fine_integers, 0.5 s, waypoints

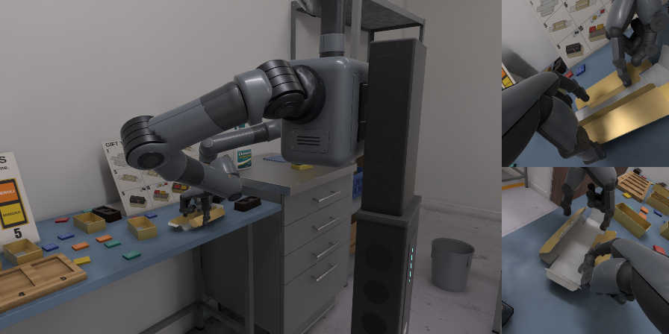R 541 -68 816, -23 -10 -97, -2 100 -10, 0, tips 35 77 95, 29 110 121, 6 41 64, -13 37 60. L 481 76 833, 15 2 -99, -98 -10 -15, 49, tips 17 -3 124, 28 -91 125, 6 -44 75, -13 -40 67. Base. Camera -266 852 1229, 54 -81 -21, -83 -55 -2
54108,-6827,81572,95,-29029,1425,0,3538,7710,9462,2950,10983,12091,560,4051,6449,-1298,3718,5965,48109,7622,83319,-22446,20199,-1524,4855,1719,-251,12364,2760,-9103,12514,560,-4410,7467,-1312,-4044,6659,0,0,0

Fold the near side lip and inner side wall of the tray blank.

54038,-6792,80616,109,-28943,1457,0,3502,7762,9452,2943,10962,12127,560,4052,6440,-1301,3702,5948,48904,7632,82611,-22241,20018,-1850,4963,1732,-227,12351,2738,-9115,12523,560,-4411,7478,-1319,-4043,6670,-4,0,-8
